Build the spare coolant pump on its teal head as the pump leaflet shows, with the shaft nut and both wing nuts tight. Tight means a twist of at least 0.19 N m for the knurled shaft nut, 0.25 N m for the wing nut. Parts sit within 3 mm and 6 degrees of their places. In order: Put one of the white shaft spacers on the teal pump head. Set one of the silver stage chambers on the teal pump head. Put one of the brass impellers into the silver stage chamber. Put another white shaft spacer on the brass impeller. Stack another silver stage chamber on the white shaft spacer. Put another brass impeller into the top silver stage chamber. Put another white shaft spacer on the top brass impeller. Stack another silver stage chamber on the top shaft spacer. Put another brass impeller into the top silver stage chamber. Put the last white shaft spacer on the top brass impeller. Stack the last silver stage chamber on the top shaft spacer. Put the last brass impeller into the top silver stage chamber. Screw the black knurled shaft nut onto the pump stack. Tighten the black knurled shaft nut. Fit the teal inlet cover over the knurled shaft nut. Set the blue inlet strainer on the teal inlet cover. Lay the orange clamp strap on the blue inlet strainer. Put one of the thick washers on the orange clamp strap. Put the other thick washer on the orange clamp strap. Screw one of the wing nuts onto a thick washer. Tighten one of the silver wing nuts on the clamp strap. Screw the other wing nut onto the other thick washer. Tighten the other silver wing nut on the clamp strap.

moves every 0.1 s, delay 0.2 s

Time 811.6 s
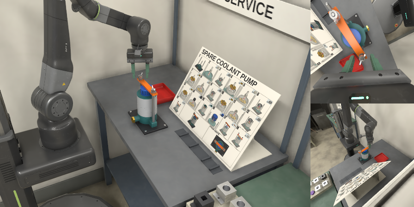C533 R488665562500600500403500476048e425554521

R499499500500445500500
R499499499500445500500
R500500499501445500500
R500500500501445500500
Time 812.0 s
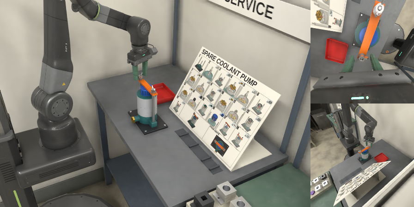C533 R488665562500600499452499412048e425554521

R500500500500447500500
R499499500500455500500
R499499499500465500500
R500499499500480500500
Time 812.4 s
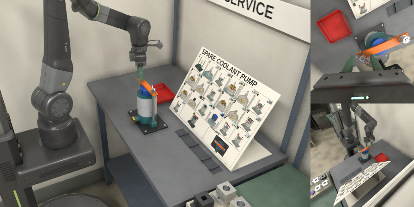C533 R488666562500600500529500404048e425554521

hold
hold
hold
R499500499500500500460
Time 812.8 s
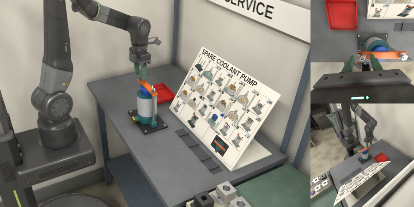C533 R488665562500600500552500414048e425554521

R499500500500500499460
R500500500500500499460
hold
hold
R499499499501500500475
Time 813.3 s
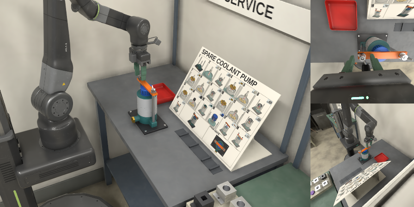C533 R488665562500600499552499415036e425554521

hold
hold
R499499499500508500500
R499499499500521500500
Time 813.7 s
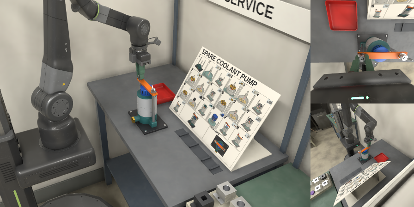C533 R488665562500600500552500415016e425553520

R499499499500534500500
R500499499500545500500
R500499499500552500500
R499499499500554500500
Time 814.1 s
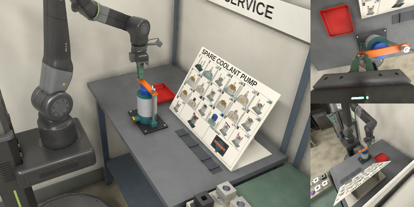C533 R488666562500600500517500401016e425554521

R499499499500554500500
R499499499500554500500
R499499499500554500500
R499499499500554500500
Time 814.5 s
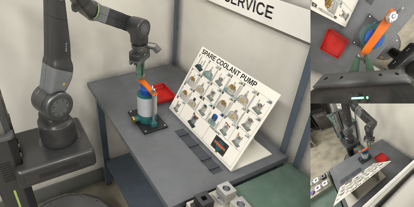C533 R488666562500600500440500420016e425554521

R499499499500554500500
R499499499500554500500
R499499499500554500500
R499499499500554500500
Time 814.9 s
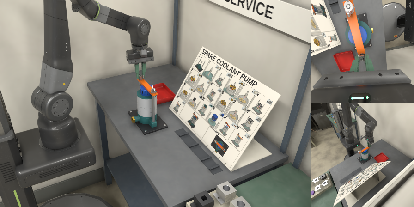C533 R488666562500600500401500488016e425554521

R499499499500554500500
R498499499500555500500
R498499499500555500500
R498499499500554500500
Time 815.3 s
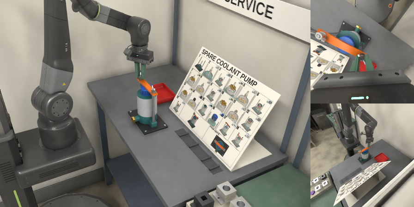C533 R489666562500600500423500564016e425554521

R498499499500554500500
R498499499500554500500
R498499499500554500500
R498499499500554500500
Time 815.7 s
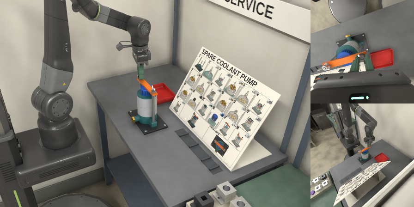C533 R489666562500600500494500600016e425554521

R498499499500554500500
R498499499500554500500
R498499499500554500500
R498499499500554500500
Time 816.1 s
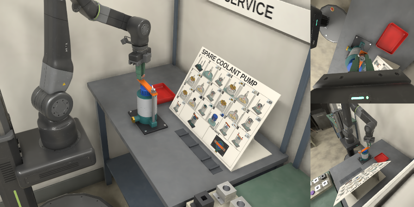C533 R489666562500600500568500573016e425554521

R498499499500554500500
R499499499500554500500
R499498499500550500500
R499498499500541500500
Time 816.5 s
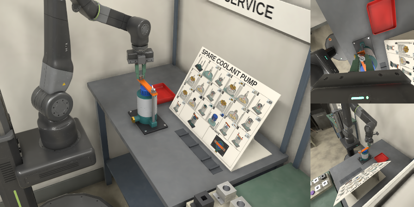C533 R488666562500600500600500501016e425554521

R499498499500527500500
R499498499500512500500
hold
hold
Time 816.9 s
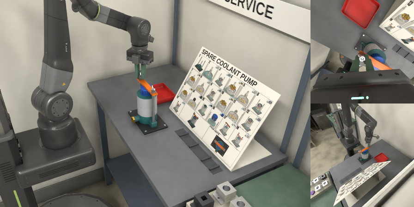C533 R488666562500600500587500451016e425554521

R499498499500500500532
hold
hold
hold
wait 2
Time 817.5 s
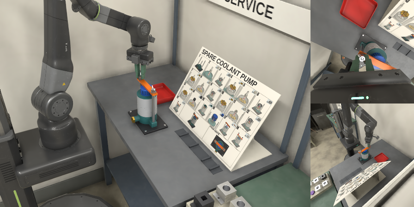C533 R488666562500600500587500450033e425554521

R500500500500498500500
R499500500500487500500
R499500500500473500500
R499500499500461500500
